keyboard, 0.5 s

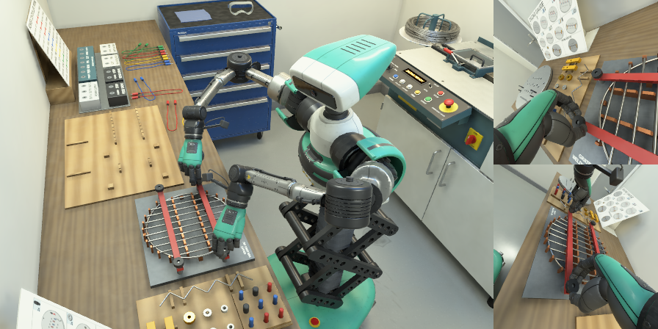R -155 903 1046, 0 100 0, -7 0 -100, 19, tips 9 30 123, 24 64 125, 6 64 124, -10 42 56, -22 41 51. L -52 901 744, 0 100 0, 37 0 93, 18, tips 21 -31 124, 23 -64 125, 6 -64 125, -10 -43 56, -22 -42 51. Base. Camera 965, 1 63 78, 100 -1 0

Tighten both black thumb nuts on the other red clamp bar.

R> e5 x15 thumb -2 -4 2 index 0 1 1 middle 0 2 1 L> e7 x16 thumb 1 5 1 index 1 -3 1 middle 0 -2 1
